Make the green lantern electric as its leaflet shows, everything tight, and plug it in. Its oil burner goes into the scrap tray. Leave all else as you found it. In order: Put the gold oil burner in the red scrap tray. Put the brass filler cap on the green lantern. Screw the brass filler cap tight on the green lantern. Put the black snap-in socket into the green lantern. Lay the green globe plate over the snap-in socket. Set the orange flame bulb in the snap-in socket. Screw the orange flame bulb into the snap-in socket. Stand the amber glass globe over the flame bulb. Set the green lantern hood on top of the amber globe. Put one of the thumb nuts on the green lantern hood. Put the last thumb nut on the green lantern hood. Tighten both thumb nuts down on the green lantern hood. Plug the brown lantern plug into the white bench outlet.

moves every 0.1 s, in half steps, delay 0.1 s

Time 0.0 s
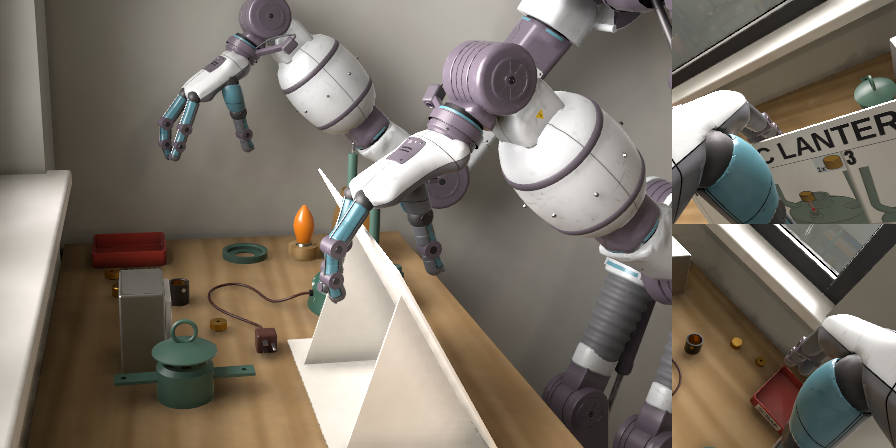C517 R443592660500600500415500447119t521487652i530630654m506630655e546610696 L516591507500600500585500553119t521514652i530370654m506370654e624602555

hold
R508490496498500503500e504504512 L500488500
R521476490494500508500e509508530 L500470500
R540456484490500515500e517514538 L502446501
R557442476486500520500e525518549 L502428501
R567430468483500525500e533522530 L508414498
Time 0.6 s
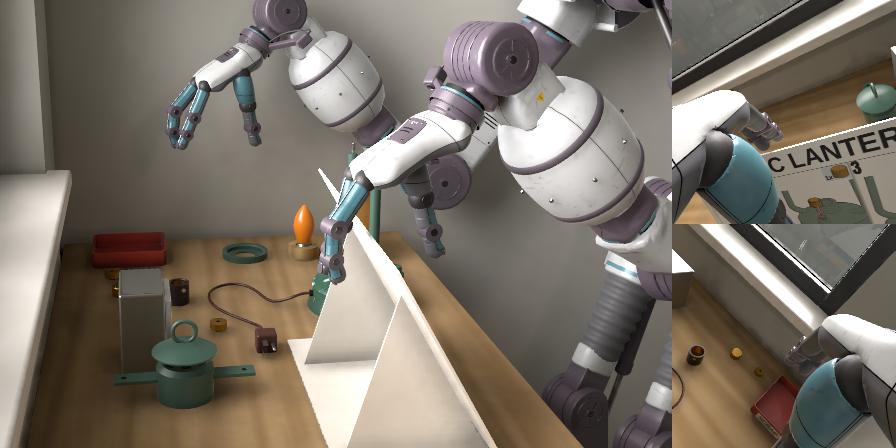C517 R448586657493600495416491447119t521487652i530630654m506630655e548612701 L516584508500600500585500553119t521514652i530370654m506370654e622600553

R575424464484500528500e539524514 L512402493
R575428464482500526500e532520524 L520402489
R569434467484500523500e528516524 L523400487
R499500502500500500500 L499500502500500500500
hold
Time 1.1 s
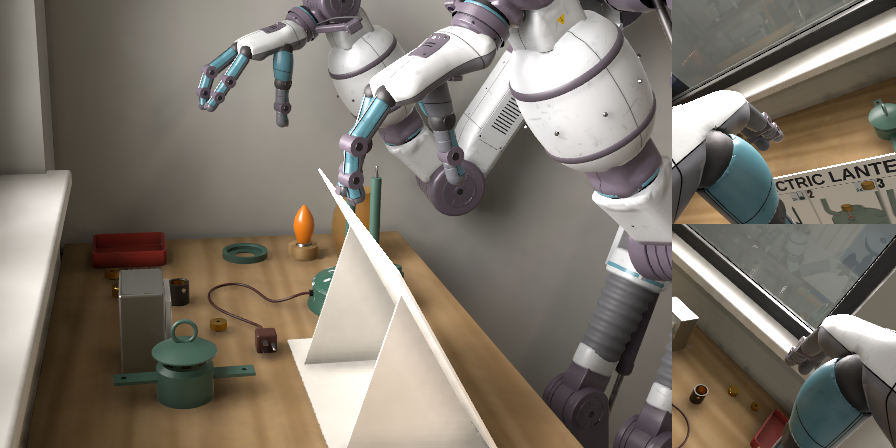C517 R460573650476596486418473449119t521486652i530630654m506630654e555616706 L521560505499600500585501553119t521514652i530370654m506370654e615590546

R500500500
hold
hold
hold
L500500500e513494485
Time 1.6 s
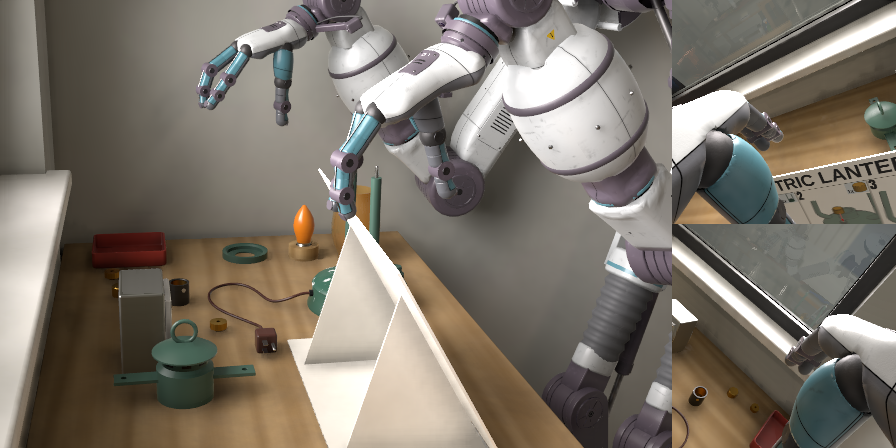C517 R460572650476596486419472449119t521486652i530630654m506630654e555616706 L518567507500600500585500553119t521514652i530370654m506370654e616592548

Le535484459
Le551472440
Le553468437
Le552464438
Le552460438
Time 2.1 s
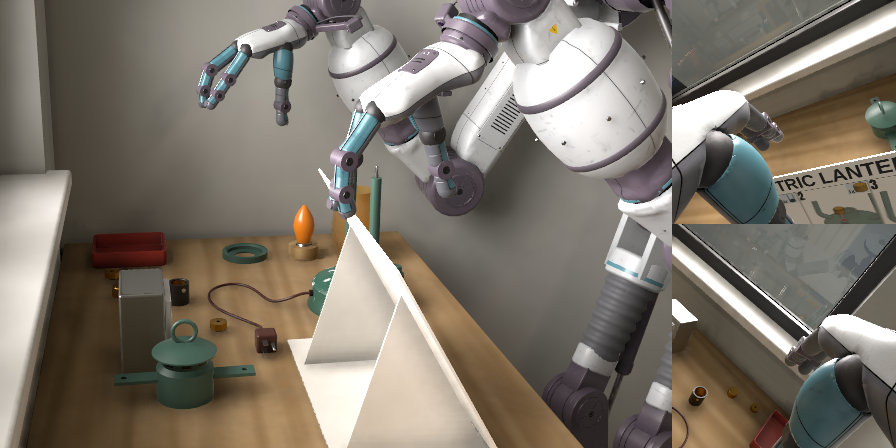C517 R460572651476596486419472449119t521486652i530630654m506630654e555616706 L518566507500600499585500553119t521514652i530370654m506370654e624587537

Le551454440
Le548450443
Le546448447
Le545446448
Le543442452
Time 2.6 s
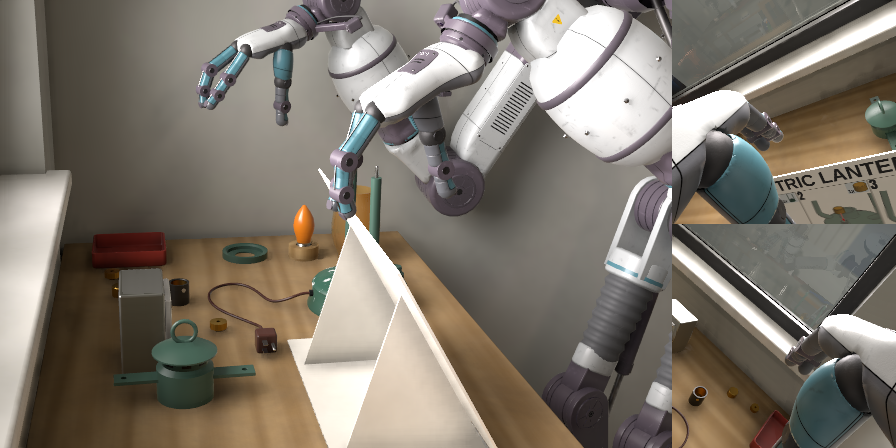C517 R460572651476596486419472449119t521486652i530630654m506630654e555616706 L518567507500600499585500553119t521514652i530370654m506370654e636575523

Le540440455
Le536438457
Le534438460
Le532436464
Le529434469
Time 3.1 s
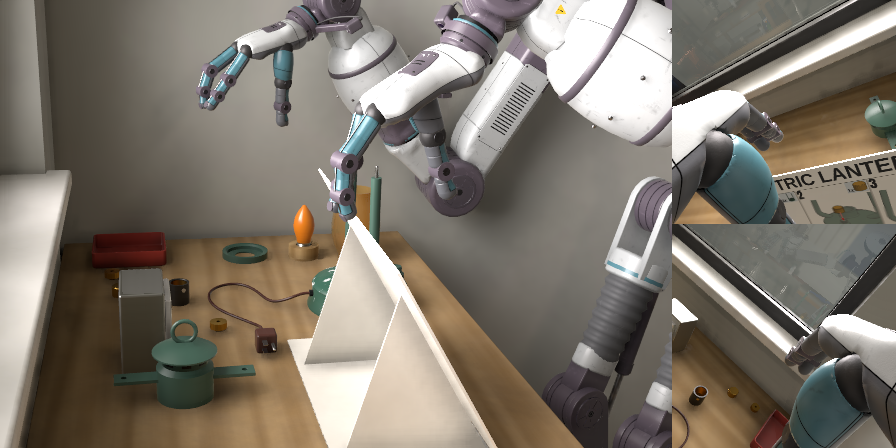C517 R460572651476596486419472449119t521486652i530630654m506630654e555616706 L519567507500600499585500553119t521514652i530370654m506370654e645560511

L500500500e526434472
Le524436472
Le521436476
Le519438479
Le517436482
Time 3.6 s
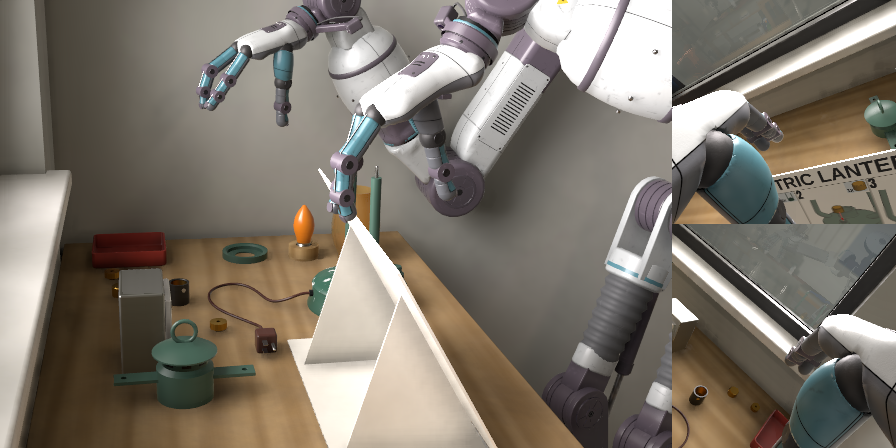C517 R460572650476596486419472449119t521486652i530630654m506630654e555616706 L518567507500600499585500553119t521514652i530370654m506370654e651544504

Le515438486
Le513440487
Le511440488
Le510442490
Le507442493
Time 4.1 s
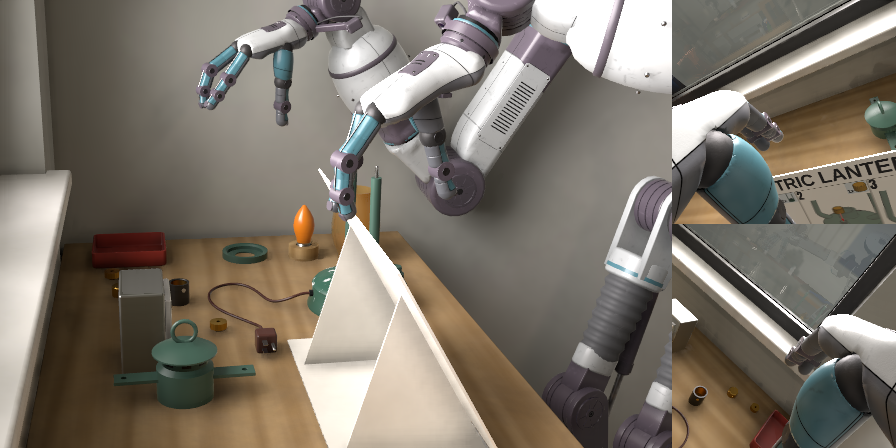C517 R460572651476596486419472449119t521486652i530630654m506630654e555616706 L519567507500600499585500553119t521514652i530370654m506370654e654528501

Le506442495
Le505442496
Le502444497
Le501442498
Le500444500
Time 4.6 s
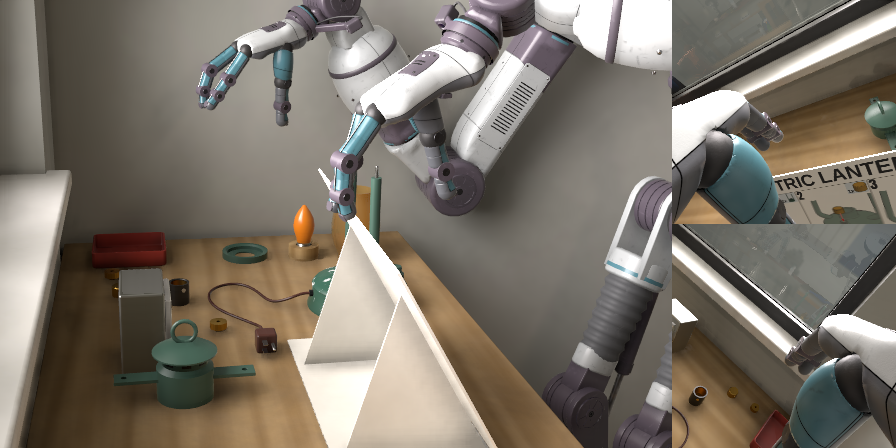C517 R460572650476596486419472449119t521486652i530630654m506630654e555616706 L518567507500600500585501553119t521514652i530370654m506370654e655513499

Le499448502
hold
hold
hold
hold
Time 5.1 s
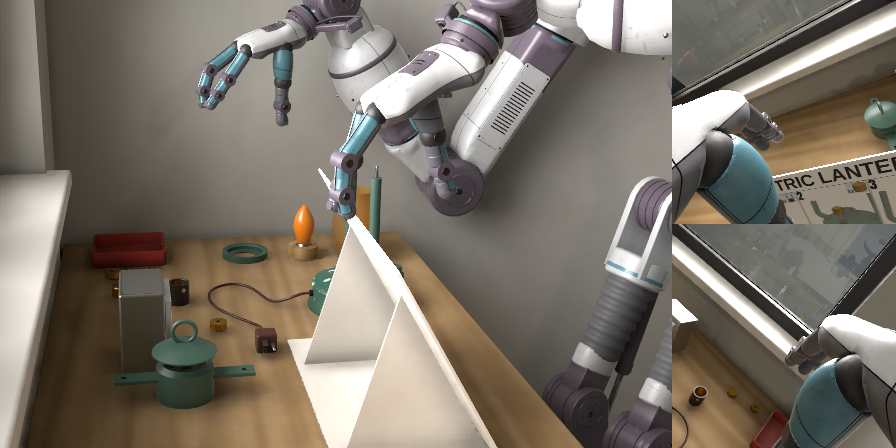C517 R460572650476596486419472449119t521486652i530630654m506630654e555616706 L518567507500600500585500553119t521514652i530370654m506370654e655504499

hold
hold
B501503499
B502506497
B504510494
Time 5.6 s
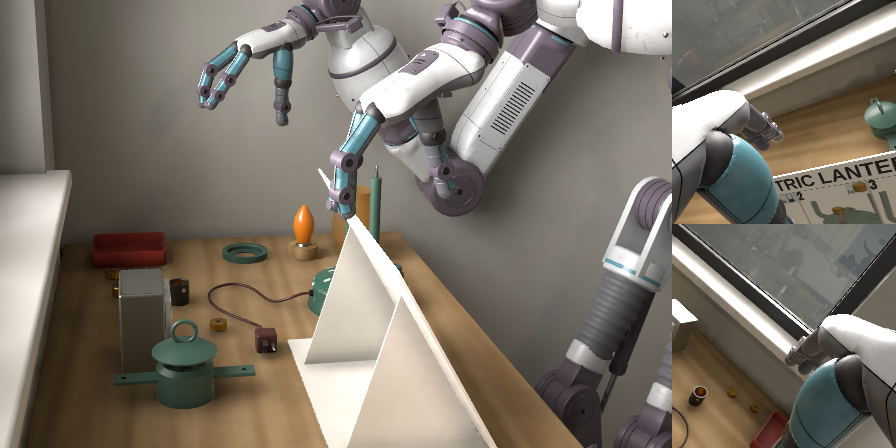C517 R460572651476596485418472449119t521486652i530630654m506630654e555616705 L518567507500600500585501553119t521514652i530370654m506370654e655504499

B505513492
B507516490
B508519488
B509523487
B510526485
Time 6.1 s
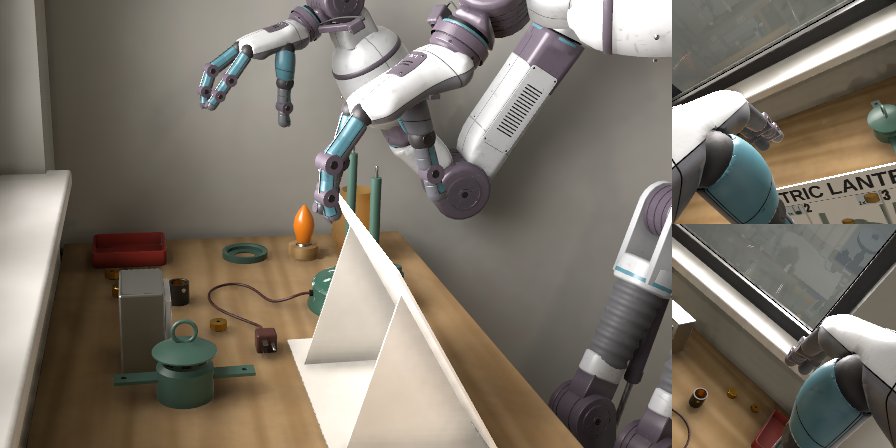C517 R461572649475596486417472452119t521486652i530630654m506630654e557616701 L514567503500600500587501550119t521514652i530370654m506370654e651504492

B511528483
B512530481
B513533480
B514535479
B515537478
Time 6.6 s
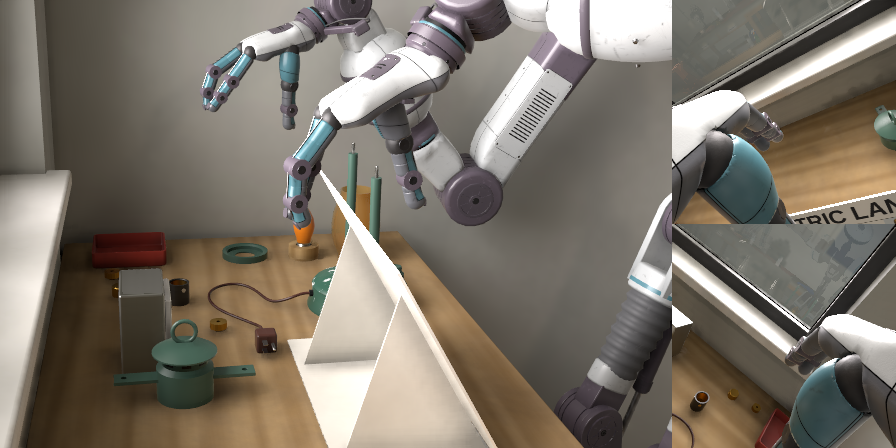C517 R463572644474596488414472458119t521486652i530630654m506630654e562616691 L507567496500600500590500545119t521514652i530370654m506370654e643504476

B516538478
B516539477
B516540476
B517541475
B517542475
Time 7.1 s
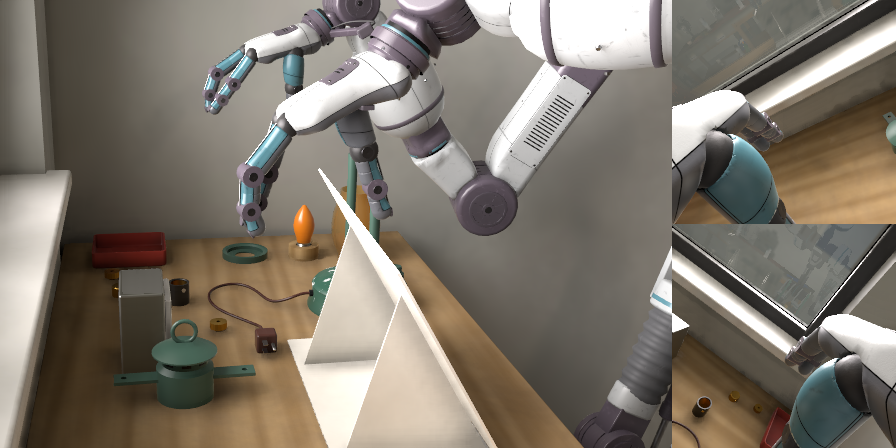C517 R465572638474596490411472465119t521486652i530630654m506630654e567616677 L496567486500600500593500537119t521514652i530370654m506370654e631504457

B517542475
B517542475
B517541475
L500500500 B517540475
B516539476
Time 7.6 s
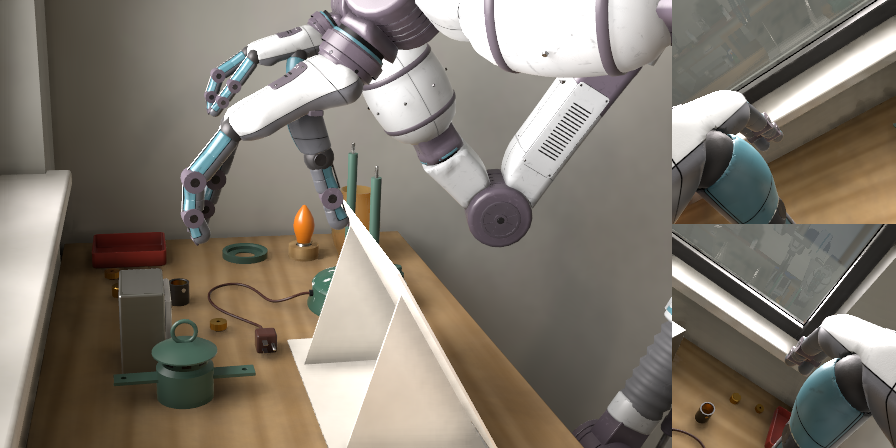C517 R467572632473596493408472473119t521486652i530630654m506630654e572616661 L484567478500600500596500529119t521514652i530370654m506370654e616504436

B516538477
B515537478
B514535479
B513533480
B512530482
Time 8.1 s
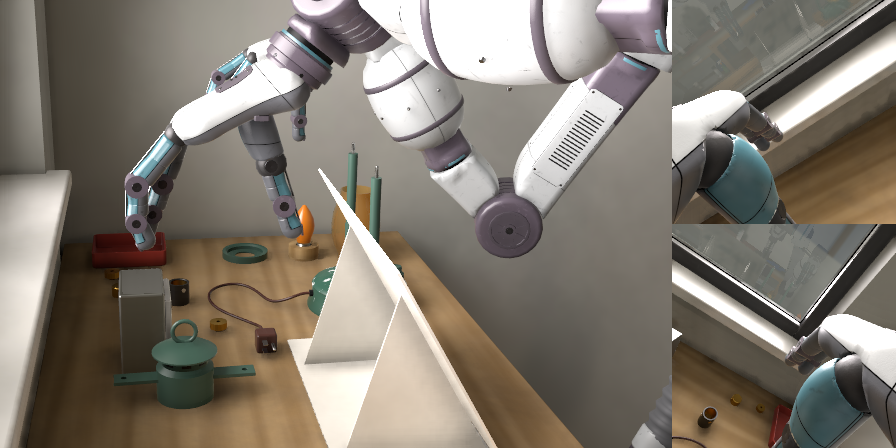C517 R467572626472596495406472480119t521486652i530630654m506630654e575616647 L473567471500600500598500521119t521514652i530370654m506370654e600504419

B511528484
B510525485
B509523486
B508519488
B506516491
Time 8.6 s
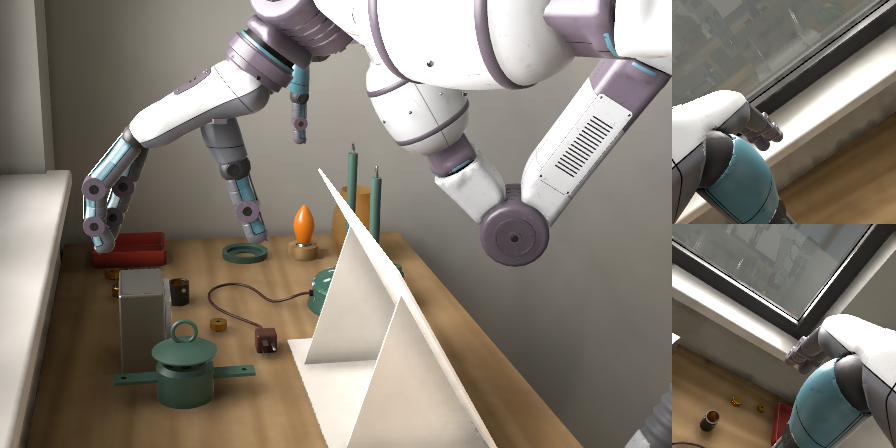C517 R468572622472596496405472485119t521486652i530630654m506630654e576616637 L465567467500600500599500516119t521514652i530370654m506370654e588504408

B505513493
B504510494
B502506496
hold
hold
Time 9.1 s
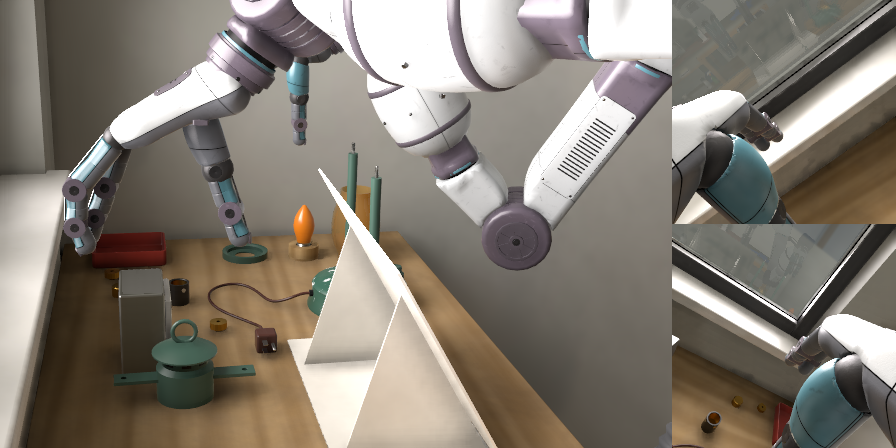C517 R468572621472596497405472487119t521486652i530630654m506630654e577616632 L461567466500600500599500513119t521514652i530370654m506370654e583504403

hold
hold
hold
hold
hold
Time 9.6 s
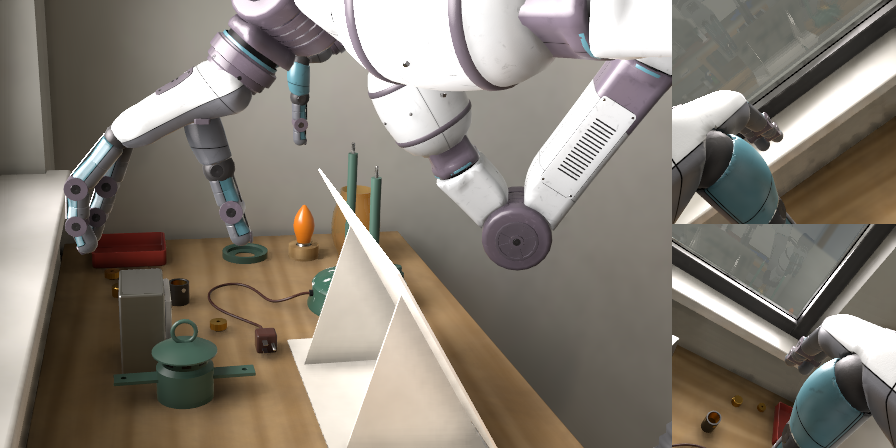C517 R468572621472596497405472487119t521486652i530630654m506630654e577616632 L462567466500600500599500513119t521514652i530370654m506370654e583504403

Ri501500500
Ri502500500m502500500
Ri503500500m503500500
hold
hold
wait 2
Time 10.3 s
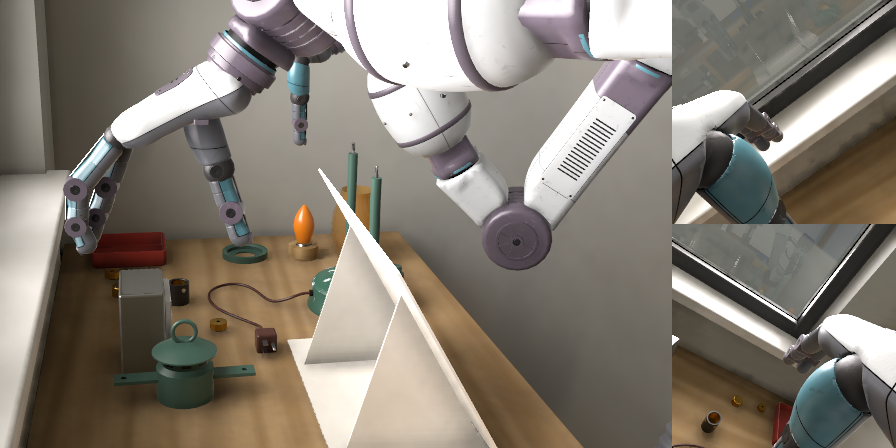C517 R468572621472596497405472487119t521486652i533629654m509630654e577616632 L462567466500600500599500513119t521514652i530370654m506370654e583504403

Ri501500500
R508506498501500498500t500503501i501494501m500497500
R523514494501502496500t500506501i500490501m500493500
R541528489500502493500t500509501i500489500m500490500
R558540486501502488500t500510500i500490500m500489500e545520504
R572550483500504486500t500510500i500490500m500489500e562518537
R580556482501504484500t500511500i500490500m500489500e568518539
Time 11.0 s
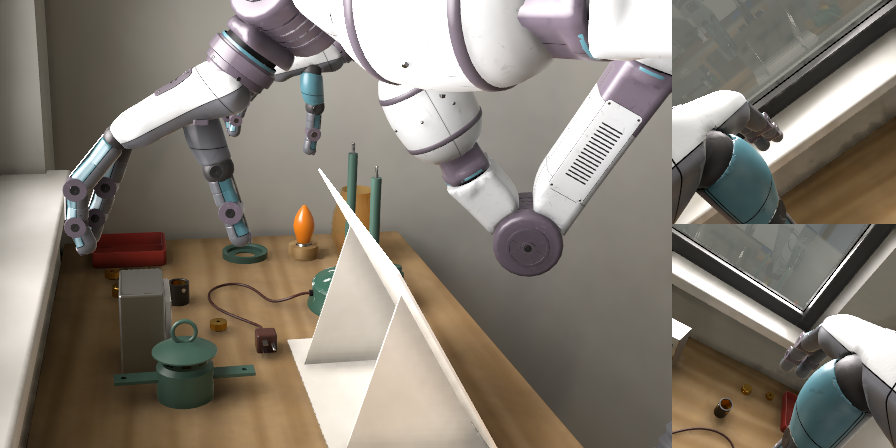C517 R476577619476597498404476488101t522496653i534616654m509620654e583619632 L462567466500600500599500513119t521514652i530370654m506370654e583504403

R583560484502504482500t500511500i500489500m500490500
R586562481501504481500t500511500i500495500m500490500
R584560480501504481500t500504500i500495500m500495500
R581560480501504481500t500504500i500497500m500495500
R572558483501504484500t500504500m500496500
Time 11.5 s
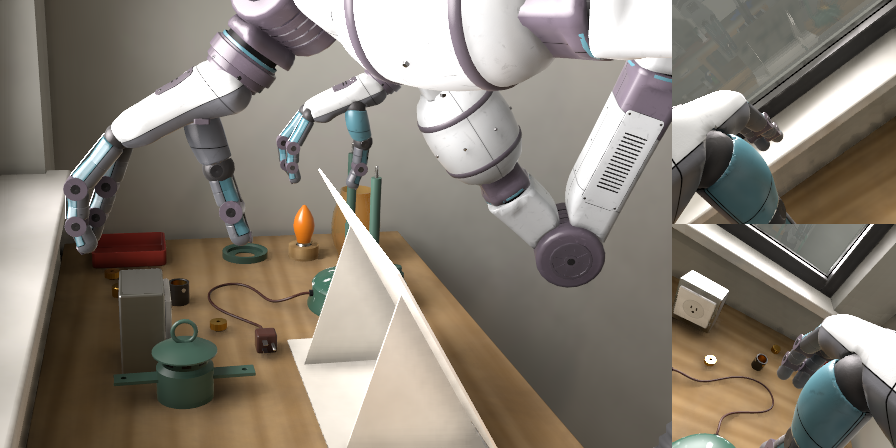C517 R497592615490600499401490492072t522511653i533603655m509604654e602624636 L462567466500600500599500513119t521514652i530370654m506370654e583504403

R558558486502502487500t500502500m500499500e566506523
R538552490500502490500t500510499i500494499m500495499e556498543
R518544498t500501500i500499500m501499500
R506532499i500501500
R500516500
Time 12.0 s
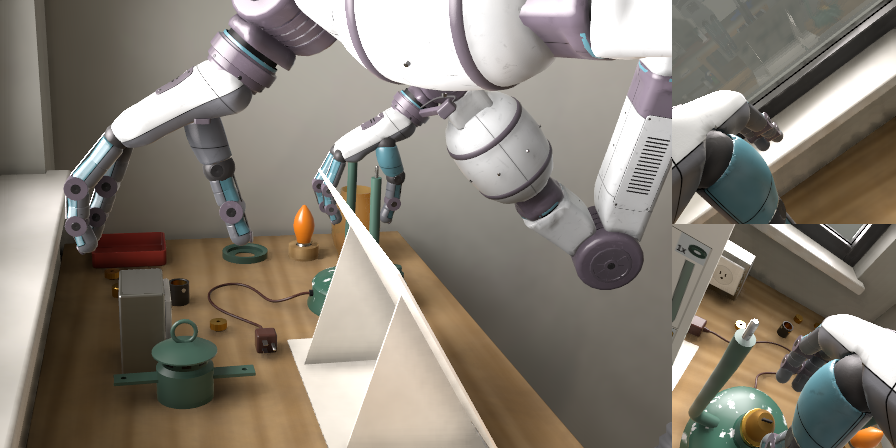C517 R510606612500600500400500495059t522519653i533598654m509599654e617626641 L462567466499600500599501513119t521514652i530370654m506370654e583504403

Rm500501500
hold
hold
hold
hold
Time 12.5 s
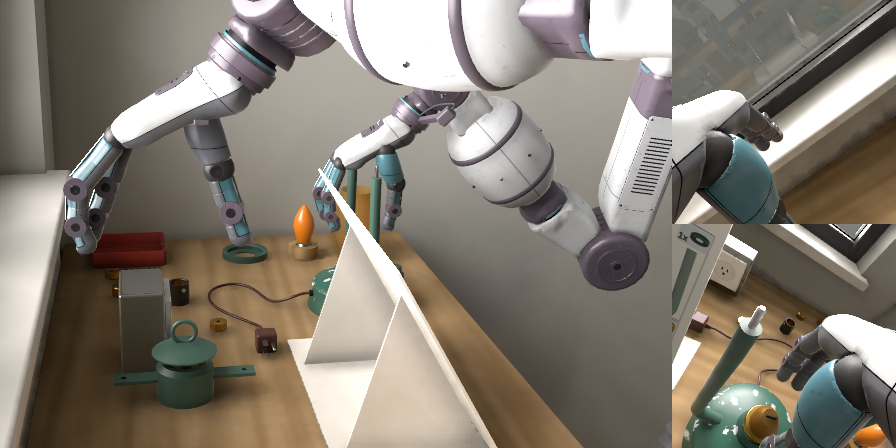C517 R511608612500600500400500495065t522515653i534600654m509601654e619626641 L462567466500600500599500513119t521514652i530370654m506370654e583504403

R501508498
R501516498
R503526499
R502530501
R502534501
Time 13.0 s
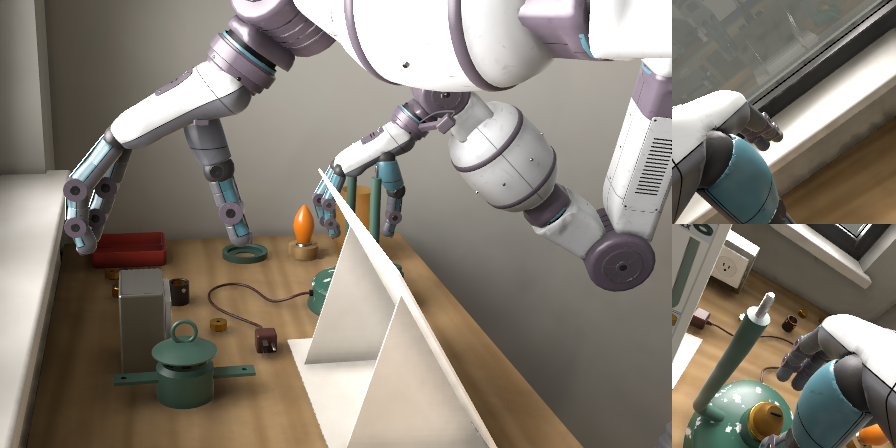C517 R511611612500600500400500495065t522515653i534600654m509601654e621626641 L462567466500600500599500513119t521514652i530370654m506370654e583504403

R500532500
R500528500
R500520500
R500512500
R501508498
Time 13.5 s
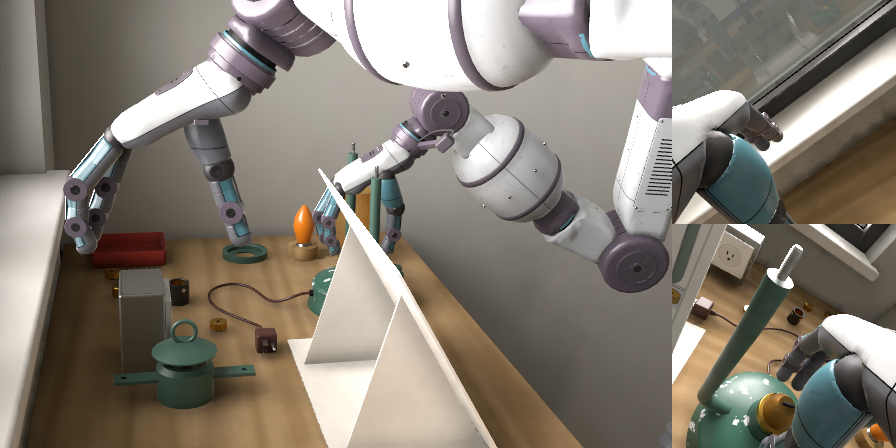C517 R511618612500600500400500495065t522515653i534600654m509601654e627627640 L462567466500600500599500513119t521514652i530370654m506370654e583504403

hold
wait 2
Rt500504500i500496500m500497500
Rt500507500i500493500m500493500
Rt500510500i500490500m500490500
Rt500511500i500490500m500489500
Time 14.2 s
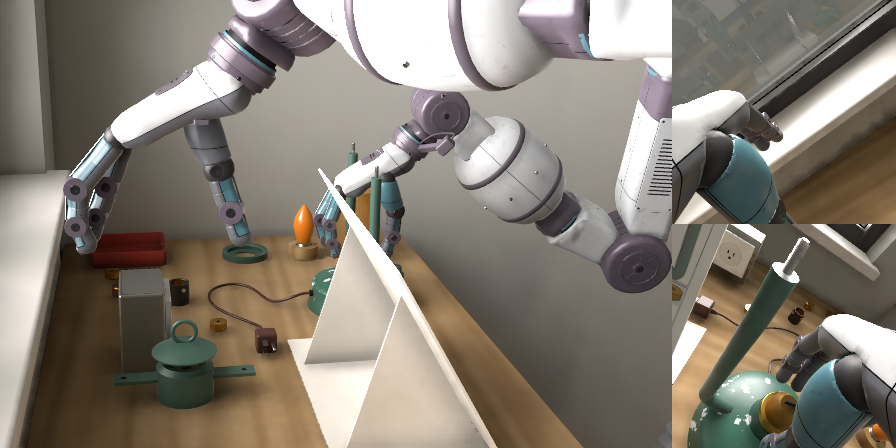C517 R511619611500600500400500495058t522519653i533597654m509598654e628627640 L462567466500600500599500513119t521514652i530370654m506370654e583504403

Rt500510500i500489500m500489500
Rt500509500i500489500m500489500
Rt500509500i500494500m500495500
Rt500498500i500496500m500500499
Rt500504498m500496498
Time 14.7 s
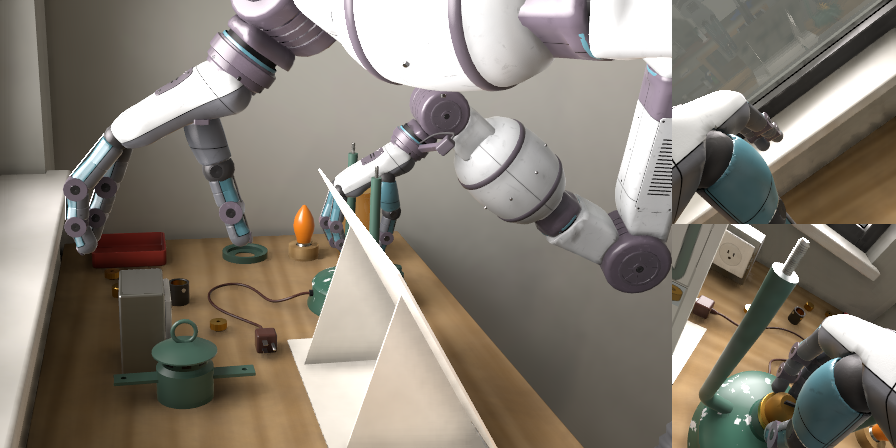C517 R511619612500600500400500495031t522531654i534581655m509584655e628627640 L462567466500600500599500513119t521514652i530370654m506370654e583504403

Rt501515496i499493498m499490497
Rt502521495i499491497m499489497
hold
R502502501t502521494i499491497m500487495
R502500501t502522494i498490497
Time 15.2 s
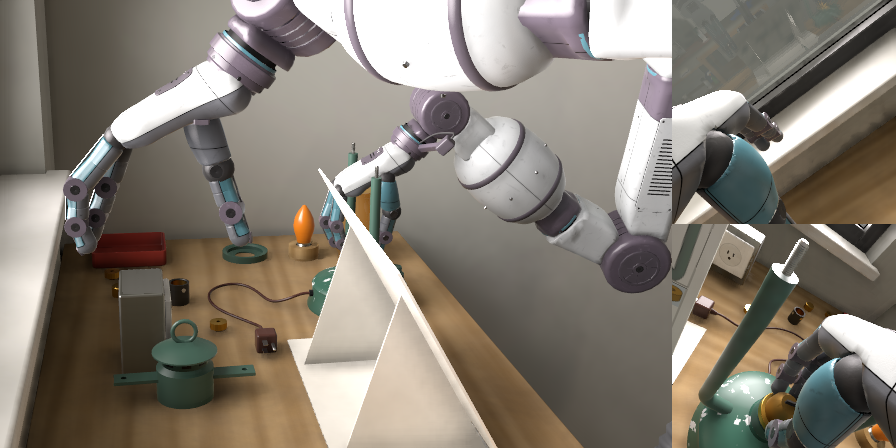C517 R511619612500600500400500495029t522532653i534580654m509584655e628627640 L462567466500600500599500513119t521514652i530370654m506370654e583504403

R500494500t502525493i498489497m499485495
R500486500t502526492i498488496m499484494
R497468501
R490454500500498500500
R468446505499492504500
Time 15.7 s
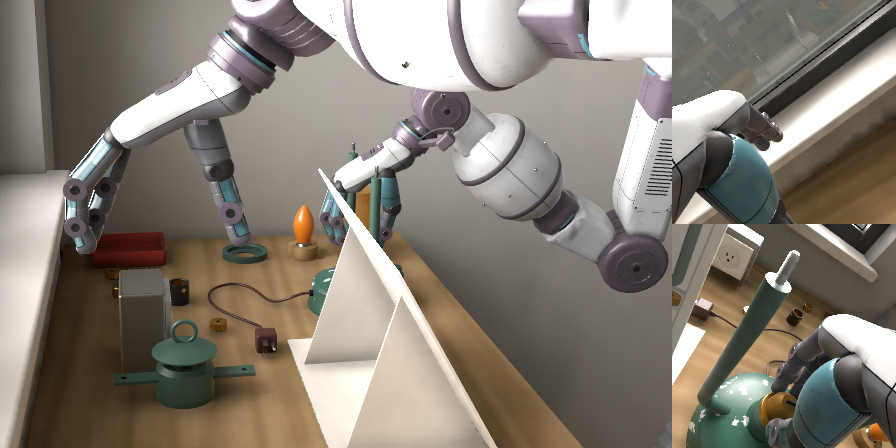C517 R511616612500600500400500495028t521533653i534580654m509584655e626627641 L462567466500600500599500513119t521514652i530370654m506370654e583504403

R444450511500486507500t503522494i498489497m500485494
R422456522500484507500t503525492i498488496m500483493
R410458533499484504500
R406460542499488502500
R406458550500492500500
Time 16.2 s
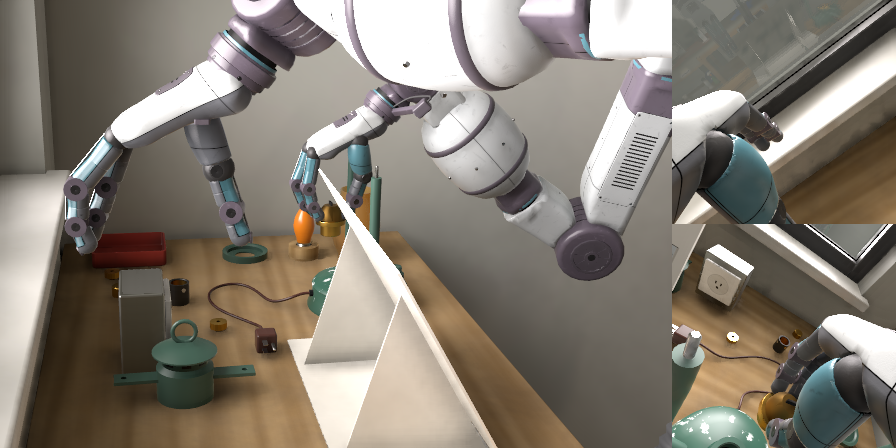C517 R496604616496600500401496484028t521533653i534580654m509584655e607623646 L462567466500600500599500513119t521514652i530370654m506370654e583504403

R410462555501496498500e408464522
R410466557499496497500
R410476557
R408480561500498500500
R408492561
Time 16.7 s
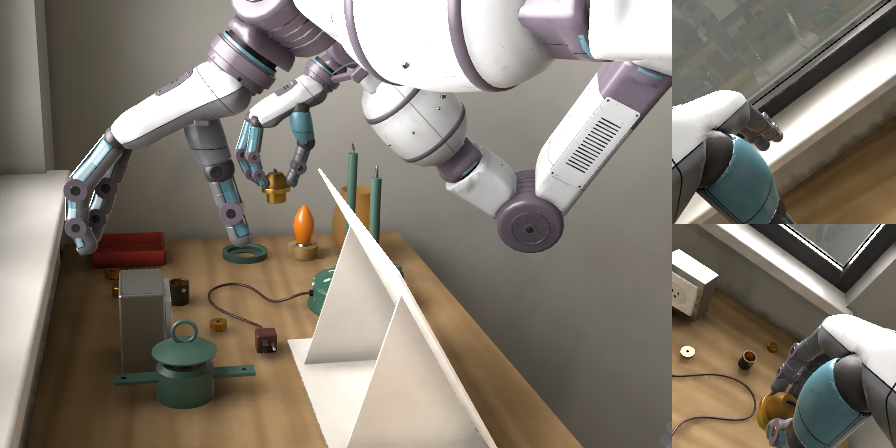C517 R473595629498600499402498479028t521533652i534580654m509584655e584613653 L462567466500600500599500513119t521514652i530370654m506370654e583504403

R407500558502498501500
R405510554
R404516548501498503500e448466501
R405526544499498504500e450468495
R404534538
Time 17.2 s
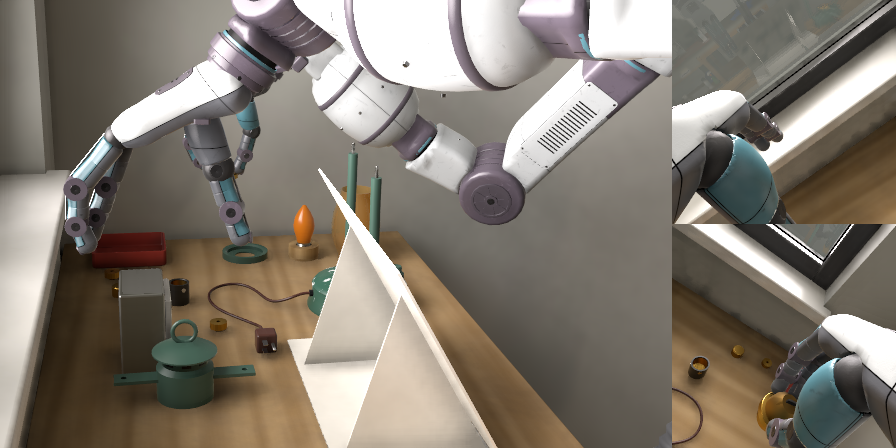C517 R449596644499600499403499477028t521533652i534580654m509584655e568602657 L462567466500600500599501513119t521514652i530370654m506370654e583504403

R403542536
R401546532
R403550526t504524493
R404552520502500501500
R419554513503500499500
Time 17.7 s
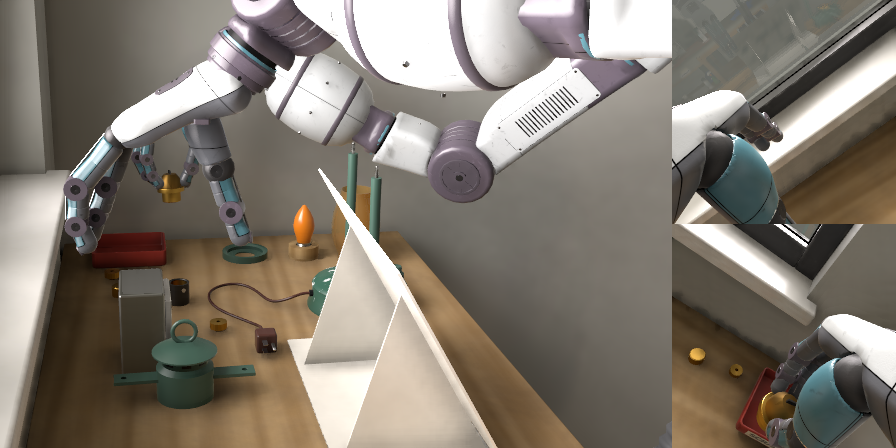C517 R424606653499600499403498476028t521534652i534580654m509584655e554592654 L462567466500600500599501513119t521514652i530370654m506370654e583504403

R437552508503502499500
R463548504
R483538500
R497524498
R501510498502500501500t503522494i498489497m499484493
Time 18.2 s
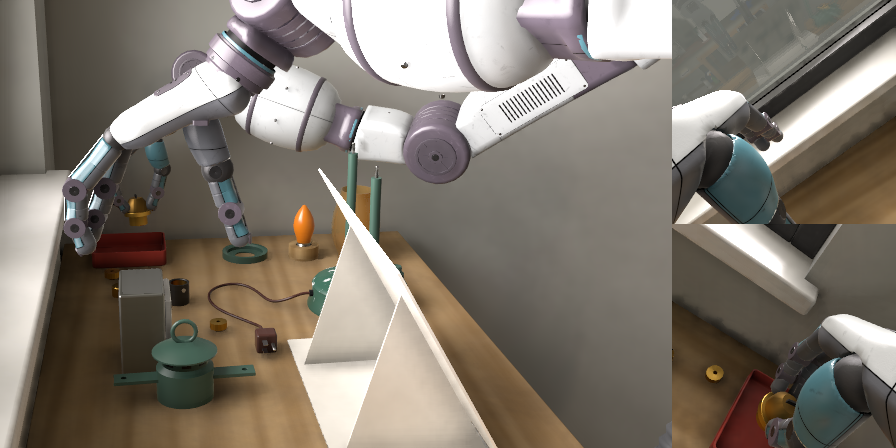C517 R410617655501600499403500477028t522533653i534580654m509584655e544584650 L461567466500600500599500513119t521514652i530370654m506370654e583504403

R500502500t502516496i498492498m499487494
hold
hold
Rt501517496m500491497
hold
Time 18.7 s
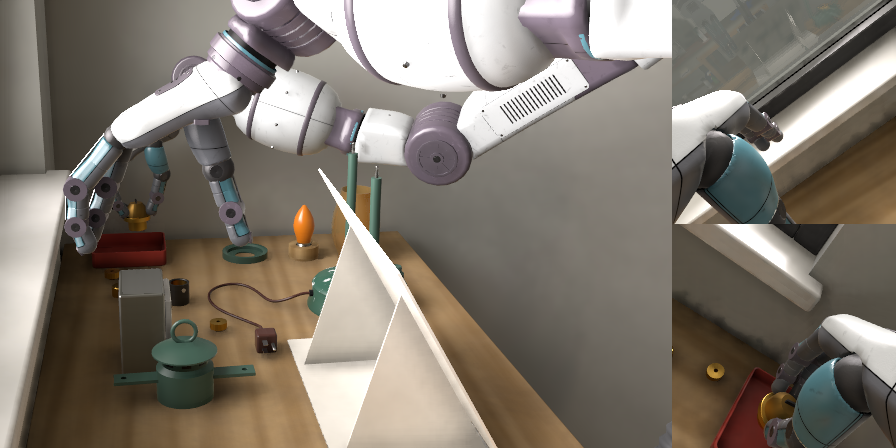C517 R410619655500600500403500477027t523533653i533580654m509581653e544585650 L462567466500600500599500513119t521514652i530370654m506370654e583504403

R501508498
R501520498
R504534498
R504540498
R503544499
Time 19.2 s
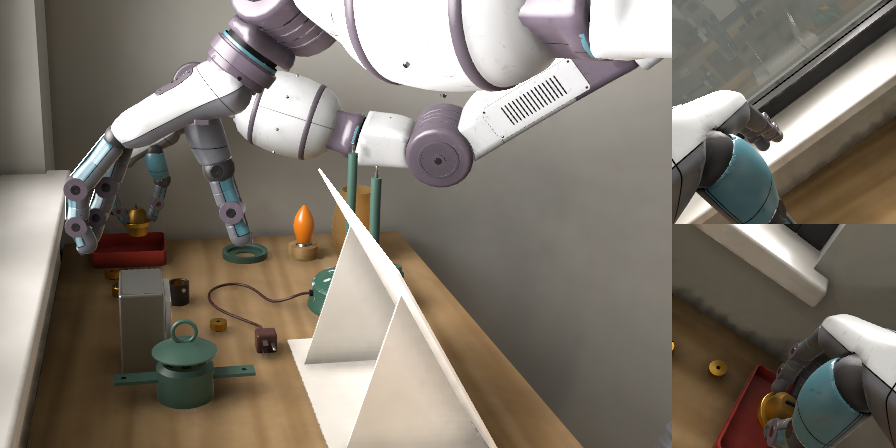C517 R410622654500600500403500477028t523532653i533580654m509581654e545586650 L462567466500600500599500513119t521514652i530370654m506370654e583504403

R502542501t500518496
R502532501
R500522500
R500514500
R500508500
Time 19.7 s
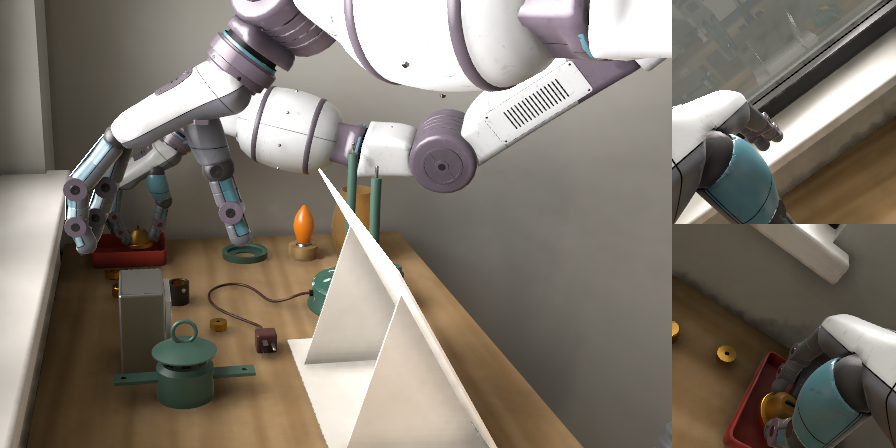C517 R411632654500600500403500477028t523533653i533580654m509581654e546587649 L462567466500600500599500513119t521514652i530370654m506370654e583504403

R500504500
hold
Rt499518495
Rt499520494i499490497m499490496
Rt500523493i499489497m499489496
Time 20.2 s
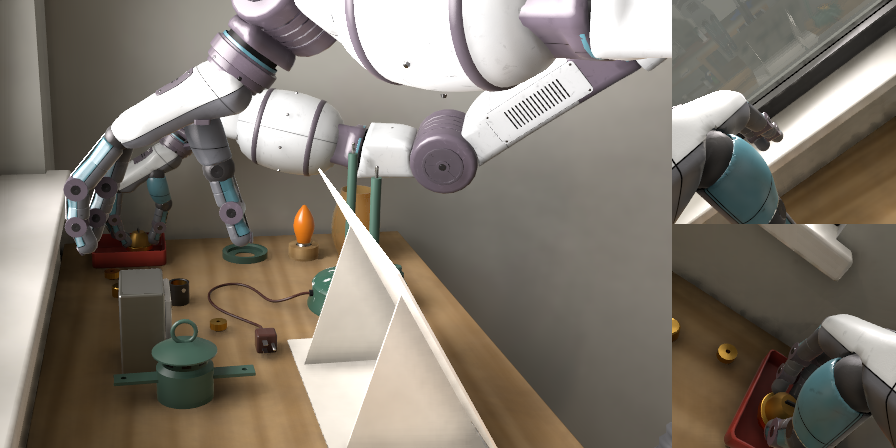C517 R411633654500600500403500477027t522533653i533580654m509581654e546588649 L462567466500600500599500513119t521514652i530370654m506370654e583504403

Rt500512497i499494498m500494498
R500502500500502500500t501500500i499500500m501500500
Rt500499500i500501500
R500502500500500500500i500501500m500501500
Rt500500499i500501500m500501500
Rt500499500i500502500m500502500
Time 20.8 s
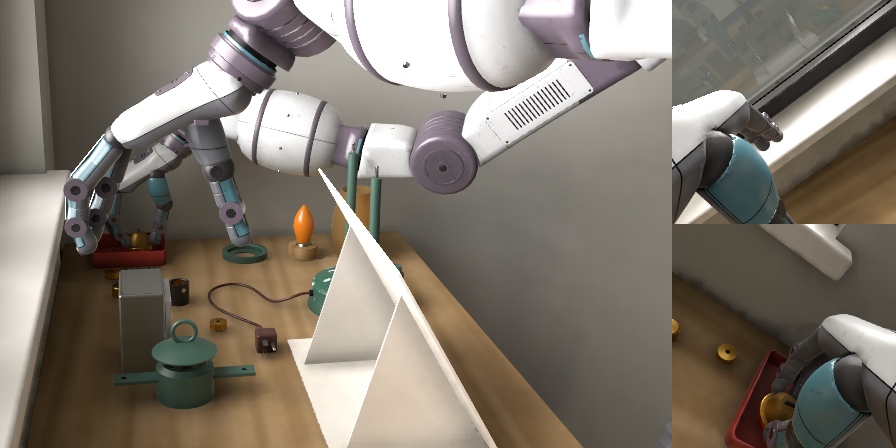C517 R411633654500600500403500477031t523530653i534581654m509582654e547588649 L462567466500600500599500513119t521514652i530370654m506370654e583504403

R500492500t500496500i500506500m500506500
R500472500t499492500i500511500m500511501
R502448497500498500500t499491500i500512500m500513501
R508428491t499490500i500511500m500511500
R522424479499490504500i500507500
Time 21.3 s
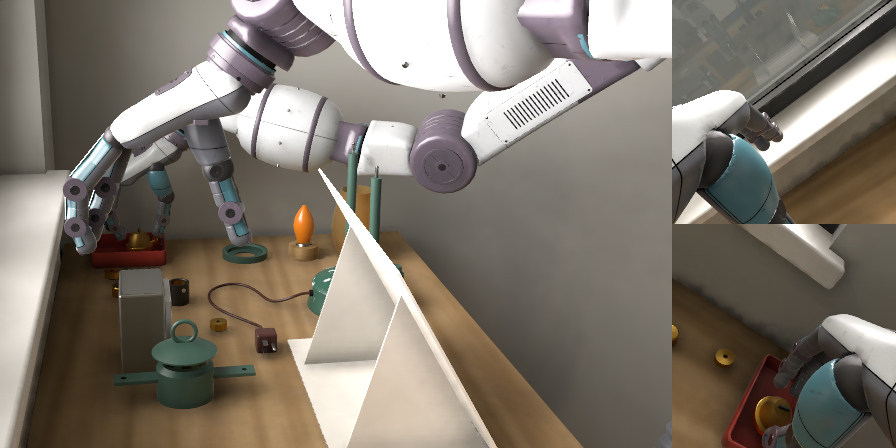C517 R411628654500600500403500477049t522523653i534592654m509593654e547587649 L462567466500600500599500513119t521514652i530370654m506370654e583504403

R534432465496478509500m500503500e524524507
R542448456494468513500e532530507
R542462453494464513500e527524506
R534470458492462512500
R524478461492460509500
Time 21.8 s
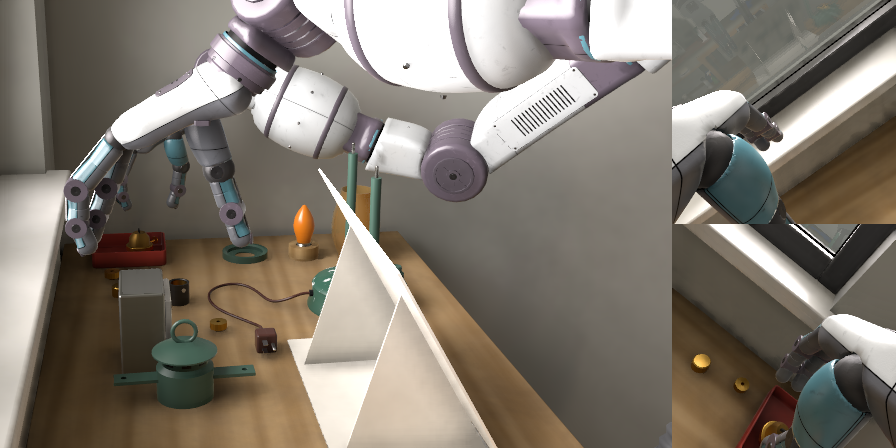C517 R419612646491600497409491459062t521517653i534599654m509599654e553592652 L462567466500600500599500513119t521514652i530370654m506370654e583504403

R516488465493460507500
R506490466494460505500
R500496468494460501500
R491500470496460499500
R483506469499460497500
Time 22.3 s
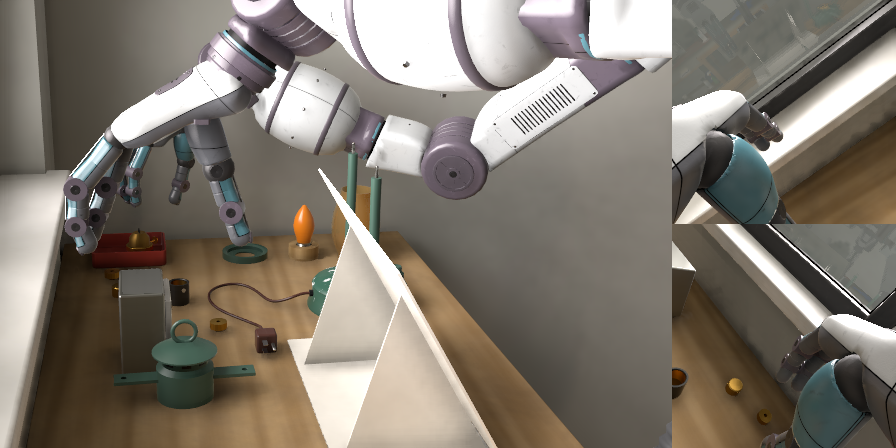C517 R422608636487599489429483431062t521517653i534599654m509599654e551590653 L462567466500600500599500513119t521514652i530370654m506370654e583504403

R475512466502462497500
R465518462506462495500
R460526459509464494500
R461534447514466493500
R469544435519470494500
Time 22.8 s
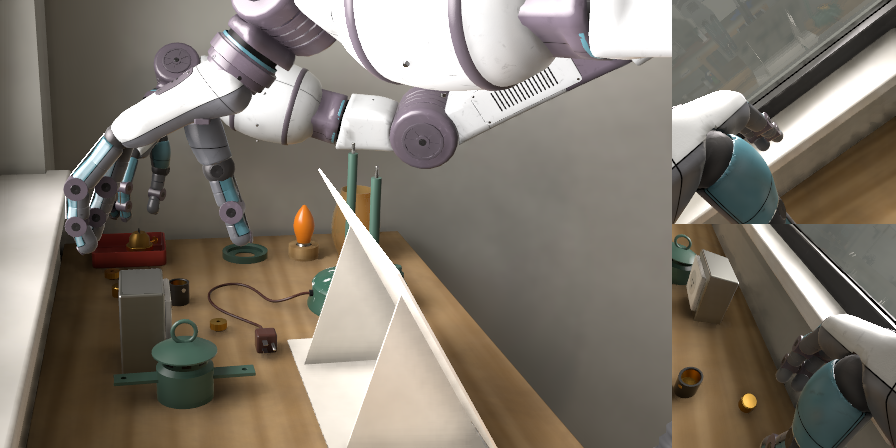C517 R416612627494599489456487411062t521517653i534599654m509599654e535575647 L462567466500600500599500513119t521514652i530370654m506370654e583504403

R482550430518478495500
R496556439512488496500
R502554458507496497500
R503546478503500499500
R502530494
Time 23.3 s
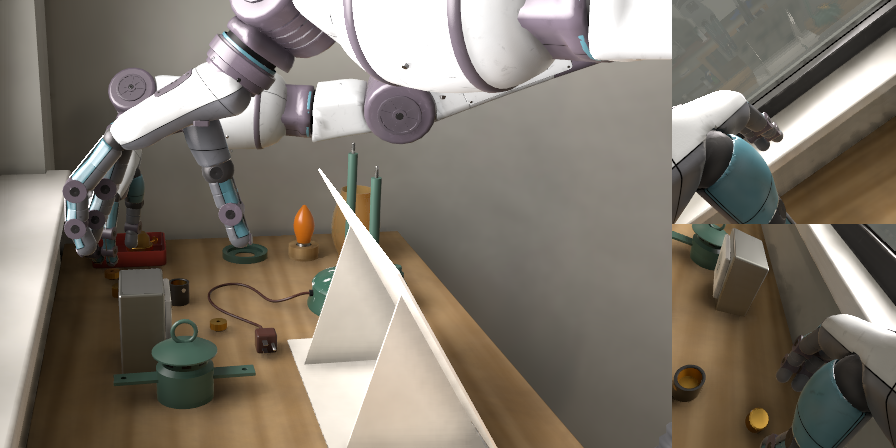C517 R412625613501600500472500404062t521517653i534599654m509600654e525563634 L462567466500600500599500513119t521514652i530370654m506370654e583504403

hold
hold
hold
hold
hold
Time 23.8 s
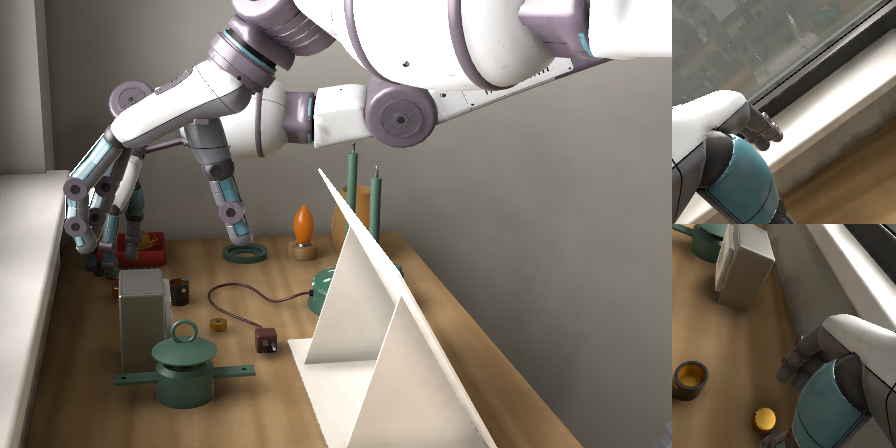C517 R412629612500600500471500404062t521517653i534599654m509599654e525565633 L462567466500600500599501513119t521514652i530370654m506370654e583504403

Rt500497501i499505501m499494498
Rt500488502i495515502m498478487
Rt500478500i493520501m498463465
Rt500476498i492522498m500464450
Rt500482497i492515496m501482459
